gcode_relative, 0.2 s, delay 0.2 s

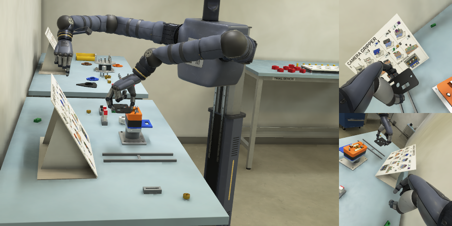R 579 -288 1088, 0 0 -100, 45 89 0, 10, tips 16 29 125, 15 65 125, 7 44 74, -10 40 66, -21 39 60. L 545 97 1028, 2 -1 -100, -90 43 -2, 51, tips 15 -10 125, 23 -76 125, 7 -76 125, -10 -43 56, -22 -41 51. Base. Camera 1465 1550 1490, -60 -76 -27, -79 60 8

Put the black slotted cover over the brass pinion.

T1 G91 G1 X0.0 Y0.0 Z0.0 A0.0 B0.0 C0.0 S10.5
T2 G91 G1 X-39.2 Y-31.0 Z-0.7 A0.0 B0.0 C0.0 S36.5
